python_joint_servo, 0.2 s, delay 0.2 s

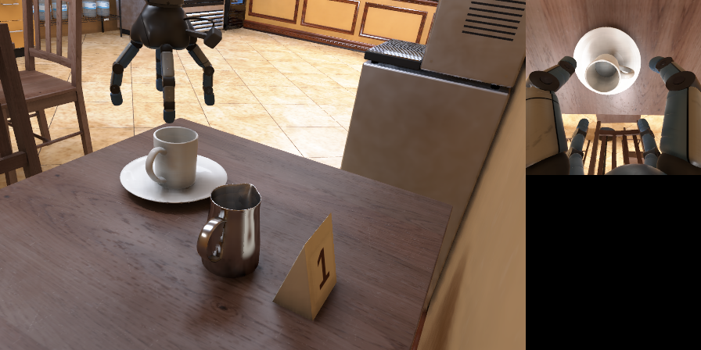R joints -71 -43 -115 89 140 -74 51, 246 -476 176, 1 -1 -100, -1 100 -1, 136, tips 0 -77 147, 76 0 147, 0 76 147, -76 0 147. Camera -464 -422 411, 84 -29 -46, -27 -96 11
arm.servo_j([-1.247, -0.759, -2.006, 1.547, 2.438, -1.283, 0.897])
arm.gripper.move(0.136)
arm.move_thumb(0.000, -0.077, 0.147)
arm.move_index(0.076, 0.000, 0.147)
arm.move_middle(0.000, 0.076, 0.147)
arm.move_ring(-0.076, 0.000, 0.147)

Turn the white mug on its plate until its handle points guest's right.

arm.servo_j([-1.138, -0.667, -1.919, 1.641, 2.498, -1.296, 0.894])
arm.gripper.move(0.150)
arm.move_thumb(0.000, -0.087, 0.147)
arm.move_index(0.086, -0.001, 0.146)
arm.move_middle(0.000, 0.086, 0.146)
arm.move_ring(-0.086, 0.000, 0.146)
